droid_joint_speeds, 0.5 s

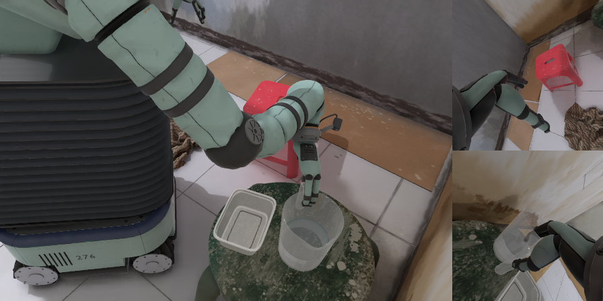R joints 62 27 -51 73 119 165 -109, 539 -236 384, -3 -20 -98, -17 -96 20, 43, tips 12 11 105, 17 66 105, 4 66 105. L joints -38 51 19 133 41 -34 35, 311 419 493, -1 0 -100, -100 0 1, 81, tips 13 10 103, 18 -89 104, 3 -89 105. Torso joints 5. Camera 303 -686 984, 9 71 -70, 99 -12 1

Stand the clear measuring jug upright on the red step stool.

[0.07, 0.06, -0.13, 0.04, 0.18, -0.01, 0.11, 0.66, 0.000, 0.000, 0.000, 0.000, 0.000, 0.000, 0.000, 0.000, 0.000, -0.01, 0.00, 0.01, 0.01, 0.00, 0.00, 0.00, 0.00, 0.000, 0.000, 0.000, 0.000, 0.000, 0.000, 0.000, 0.000, 0.000, -0.001]
